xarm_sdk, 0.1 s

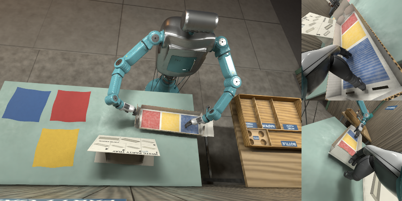R 515 -382 896, 3 10 -99, 21 97 10, 32, tips 15 23 124, 21 70 125, 4 71 125. L 567 127 819, 6 7 -100, -22 97 6, 96, tips 15 12 123, 21 -105 124, 4 -107 125. Base. Camera 960 -376 2076, -42 11 -90, 0 99 13
right.set_servo_cartesian([515.1, -381.8, 896.2, 174.1, 0.3, 167.8])
right.set_gripper_position(282)
right.move_thumb(15.2, 23.4, 124.4)
right.move_index(20.8, 69.9, 125.4)
right.move_middle(4.2, 70.6, 125.4)
left.set_servo_cartesian([567.5, 126.6, 819.1, 176.8, 4.0, -167.3])
left.set_gripper_position(850)
left.move_thumb(15.5, 12.0, 123.1)
left.move_index(21.5, -105.3, 124.1)
left.move_middle(4.3, -106.8, 124.5)
base.move(0.0, 0.0, 0.0)

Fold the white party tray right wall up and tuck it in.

right.set_servo_cartesian([517.5, -371.1, 897.0, 173.9, 0.0, 168.3])
right.set_gripper_position(284)
right.move_thumb(15.5, 22.9, 124.8)
right.move_index(20.8, 70.2, 125.5)
right.move_middle(4.2, 70.9, 125.5)
left.set_servo_cartesian([564.5, 130.4, 804.0, 173.5, 3.1, -167.5])
left.move_thumb(15.6, 11.7, 123.3)
left.move_index(21.5, -105.4, 124.1)
left.move_middle(3.9, -104.2, 126.6)
base.move(0.1, 0.0, 0.0)
